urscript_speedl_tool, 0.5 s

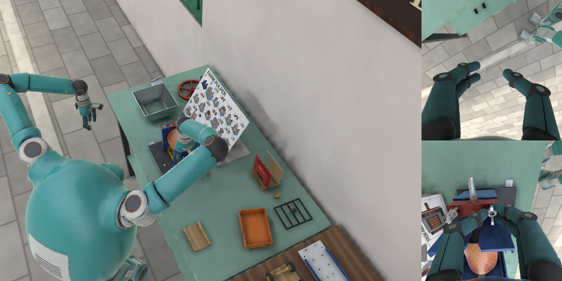R -65 1428 1051, -2 100 -2, -88 -2 -47, 7, tips 0 -14 145, 12 9 146, -12 10 146. L -527 1412 1244, 0 100 0, -5 0 -100, 39, tips 0 29 145, 12 -28 147, -12 -28 147. Base. Camera 1581, 3 77 63, 100 -4 0

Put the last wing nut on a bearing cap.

speedl(in_tool([0.001, -0.001, 0.004, 0.00, 0.00, 0.00]), a=5) # right
rq_move(229) # right
set_thumb([0.000, -0.023, 0.006]) # right
set_index([0.000, 0.021, 0.005]) # right
set_middle([0.000, 0.021, 0.006]) # right
speedl(in_tool([0.000, 0.000, 0.000, 0.00, 0.00, 0.00]), a=5) # left
rq_move(175) # left
set_thumb([0.000, 0.000, 0.000]) # left
set_index([0.000, 0.000, 0.000]) # left
set_middle([0.000, 0.000, 0.000]) # left
set_base([0.000, 0.000, 0.000])
